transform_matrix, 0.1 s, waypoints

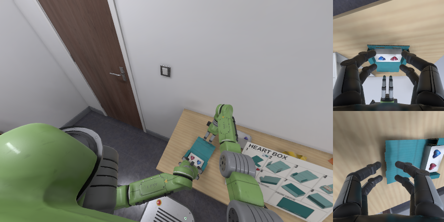R 583 -78 64, -20 5 -98, -95 25 21, 30, tips 18 -23 147, 18 23 147, -18 22 146, -18 -23 146. L 355 -17 69, 52 -14 -84, 26 97 0, 56, tips 19 36 146, 18 -36 147, -18 -36 146, -18 36 146. Base. Head 24 47. Camera 105 33 778, 62 28 -73, 41 -91 0
right matrix: -0.258 -0.945 -0.199 0.583 -0.966 0.253 0.052 -0.078 0.001 0.206 -0.979 0.064; gripper: 0.030; thumb: 0.018 -0.023 0.147; index: 0.018 0.023 0.147; middle: -0.018 0.022 0.146; ring: -0.018 -0.023 0.146
left matrix: -0.811 0.259 0.525 0.355 0.218 0.966 -0.140 -0.017 -0.543 0.001 -0.840 0.069; gripper: 0.056; thumb: 0.019 0.036 0.146; index: 0.018 -0.036 0.147; middle: -0.018 -0.036 0.146; ring: -0.018 0.036 0.146
base: 0.000 0.000 0.000
head: 0.424 0.824

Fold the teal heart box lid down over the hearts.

right matrix: -0.259 -0.948 -0.185 0.583 -0.966 0.255 0.049 -0.078 0.000 0.191 -0.982 0.064; thumb: 0.018 -0.023 0.146; index: 0.018 0.023 0.146; middle: -0.018 0.023 0.146
left matrix: -0.811 0.258 0.525 0.369 0.218 0.966 -0.139 -0.021 -0.543 0.002 -0.840 0.055; thumb: 0.019 0.036 0.147; middle: -0.018 -0.036 0.147
head: 0.416 0.823
